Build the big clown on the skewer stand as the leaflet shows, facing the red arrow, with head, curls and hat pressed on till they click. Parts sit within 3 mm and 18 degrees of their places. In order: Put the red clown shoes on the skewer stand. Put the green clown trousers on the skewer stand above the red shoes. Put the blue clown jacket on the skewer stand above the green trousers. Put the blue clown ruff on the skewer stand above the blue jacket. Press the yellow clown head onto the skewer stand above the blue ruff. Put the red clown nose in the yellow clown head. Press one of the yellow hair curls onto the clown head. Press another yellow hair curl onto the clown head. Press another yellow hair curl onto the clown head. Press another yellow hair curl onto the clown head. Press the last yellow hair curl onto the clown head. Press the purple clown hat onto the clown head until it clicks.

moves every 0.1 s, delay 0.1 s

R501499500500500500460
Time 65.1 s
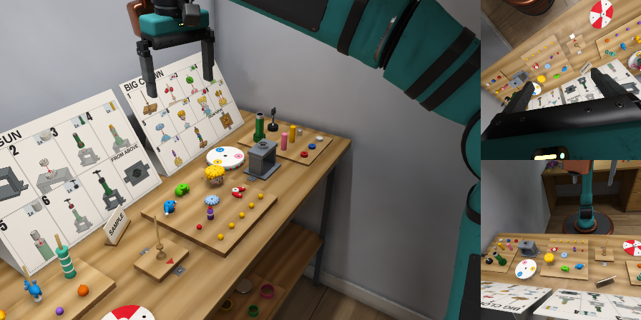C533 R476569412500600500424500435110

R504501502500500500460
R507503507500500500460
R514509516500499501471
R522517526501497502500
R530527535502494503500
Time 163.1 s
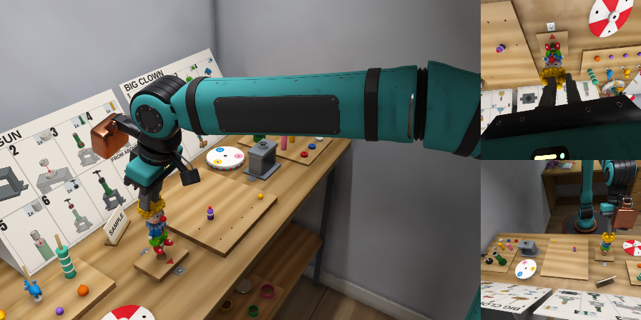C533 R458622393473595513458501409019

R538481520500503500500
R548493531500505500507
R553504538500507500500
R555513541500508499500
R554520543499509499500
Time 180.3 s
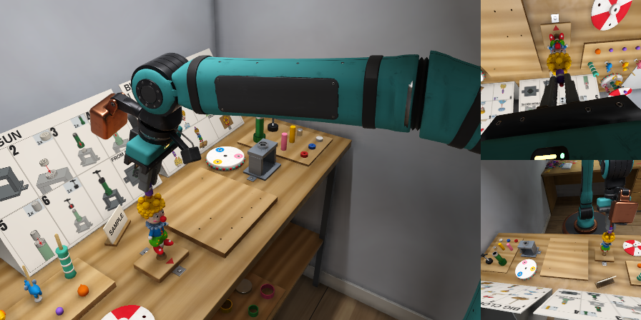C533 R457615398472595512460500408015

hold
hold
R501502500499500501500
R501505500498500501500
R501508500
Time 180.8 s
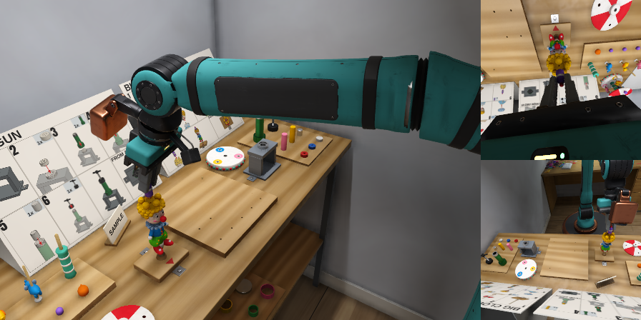C533 R457616397471595512460500408015

R501509500
R502510500
R502509499
R502508499
R501507499
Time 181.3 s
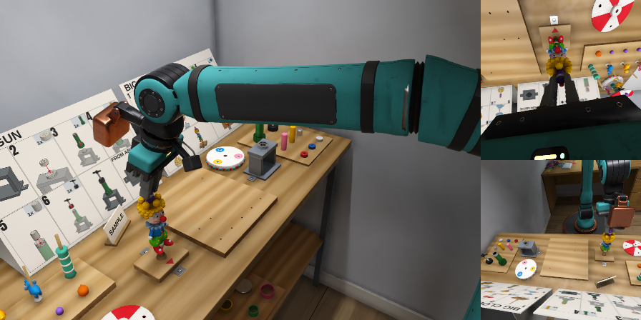C533 R457620397471595511460498408015

hold
hold
hold
R501500499499500500509
R501499499
R501497499499500500509
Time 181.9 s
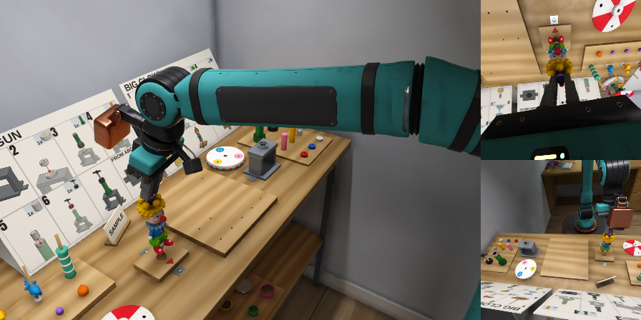C533 R457621398471595511460498408016

R501496499500500500509
R501496499500500500509
R501495499500500500509
hold
hold
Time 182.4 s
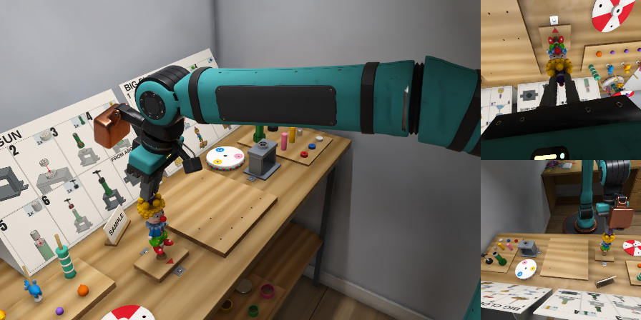C533 R457620398471595511460498409016

hold
hold
R501499499500500500514
R501499499500500500508
hold
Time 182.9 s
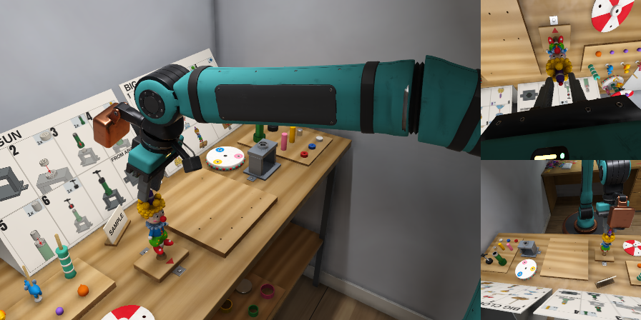C533 R457620397471595511460498409026

hold
R501497500
R503493499
R505487499
R508477497
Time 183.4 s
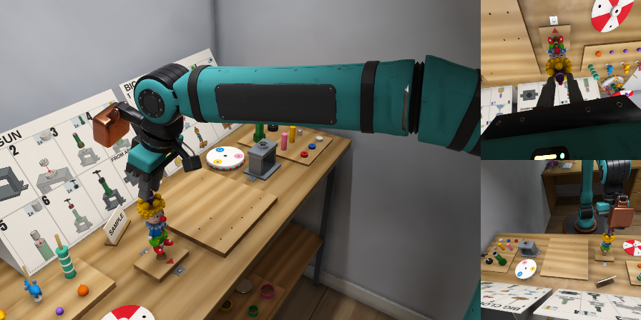C533 R457619397471595511460498409024

R512468496
R519457493
R526449491500500500540
R531448489500500500540
R533451489500500500540
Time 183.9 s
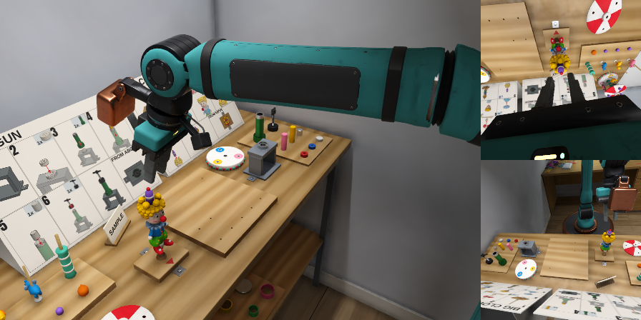C533 R463605395471595511460498409038

R528462490500500500521
R522473492
R513484495
hold
hold
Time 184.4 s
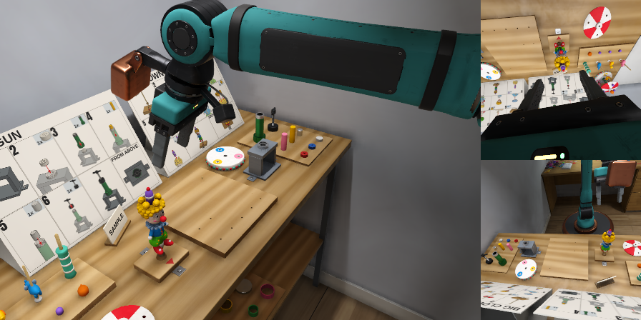C533 R472593392471595511460498409070

hold
hold
hold
hold
hold
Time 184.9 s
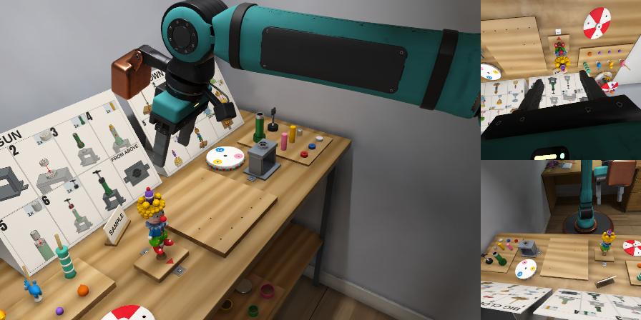C533 R472593392471595511460498409070

hold
hold
hold
hold
hold
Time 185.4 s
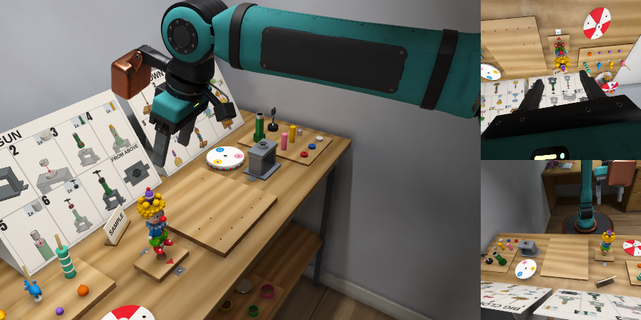C533 R472593392471595511460498409070

done
